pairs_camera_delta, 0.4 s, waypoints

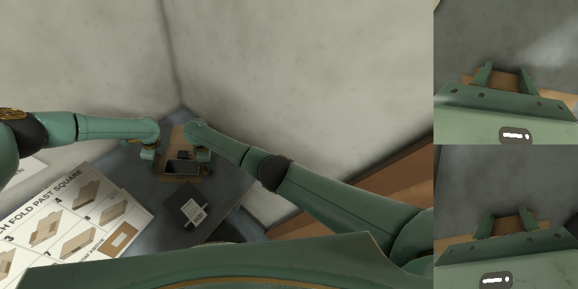R -24 76 695, 22 58 78, -4 81 -59, 56. L -281 65 701, -22 57 79, 4 -81 59, 56. Base. Head -5 54. Camera 1433, 0 -59 -81

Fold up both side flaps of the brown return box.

R: position x=+10 y=-1 z=-3 rotation rx=+0.5 ry=-4.9 rz=+3.6 grip=+1 | L: position x=-11 y=+0 z=-1 rotation rx=-0.5 ry=+4.5 rz=-3.4 grip=-1 | base forward=+0 left=+0 turn_left=+0.0
